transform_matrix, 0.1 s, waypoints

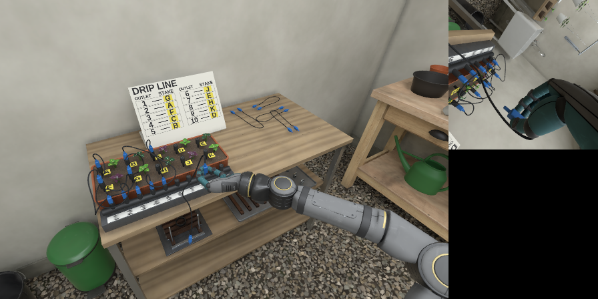R 606 123 1080, 99 14 -7, -14 99 0, 8, tips 13 29 104, 18 50 105, 3 50 105. Base. Camera 147 273 1544, 71 -32 -63, -40 -91 0
matrix: -0.072 -0.138 0.988 0.606 -0.013 0.990 0.137 0.123 -0.997 -0.003 -0.073 1.080; gripper: 0.008; thumb: 0.013 0.029 0.104; index: 0.018 0.050 0.105; middle: 0.003 0.050 0.105
base: 0.000 0.000 0.000

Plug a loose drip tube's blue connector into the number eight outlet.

matrix: -0.074 -0.140 0.987 0.614 -0.013 0.990 0.139 0.131 -0.997 -0.002 -0.075 1.009; gripper: 0.000; thumb: 0.013 0.043 0.099; index: 0.017 0.042 0.102; middle: 0.004 0.046 0.103
base: -0.001 0.000 0.000
